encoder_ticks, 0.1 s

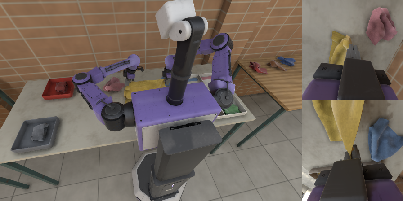R joints 127 22 34 102 -40 -59 -23, 498 -151 908, 0 0 -100, 100 -2 0, 6. L joints 88 36 89 100 -57 -129 -157, 506 166 954, 7 31 -95, 100 4 8, 2. Torso joints 755. Base. Camera -283 189 1667, 63 -17 -76, -23 -97 3
3493,2298,2437,3205,1598,1376,1781,6,3053,2456,3061,3191,1404,581,262,2,755,0,0,2048

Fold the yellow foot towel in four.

3564,2323,2435,3273,1620,1353,1803,4,3105,2487,3056,3255,1481,557,302,5,754,0,0,2048
